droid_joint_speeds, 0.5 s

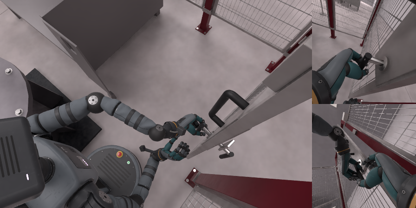R joints 3 19 -27 72 50 93 12, 434 -253 755, 87 -2 50, -41 -59 69, 52, tips 15 13 124, 21 80 126, 4 80 125, -12 81 122, -27 83 109. L joints 90 -21 -97 60 -144 52 -36, 518 -308 813, 21 -79 -57, -95 -31 7, 7, tips 15 -35 124, 21 -58 125, 4 -58 125, -16 -57 121, -28 -60 109. Torso joints 513. Camera 293 -284 1576, 23 26 -94, 64 -77 -5

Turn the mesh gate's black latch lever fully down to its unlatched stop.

[0.01, 0.00, 0.00, -0.01, 0.00, 0.00, 0.01, 0.46, 0.000, 0.000, 0.000, 0.000, 0.000, 0.000, 0.000, 0.000, 0.000, 0.000, 0.000, 0.000, 0.000, 0.000, 0.000, 0.00, -0.01, 0.00, -0.02, 0.01, -0.01, -0.01, 0.46, 0.000, 0.039, 0.000, 0.000, -0.040, 0.000, 0.000, -0.038, 0.002, -0.004, -0.055, 0.012, 0.000, -0.035, 0.000, 0.000]
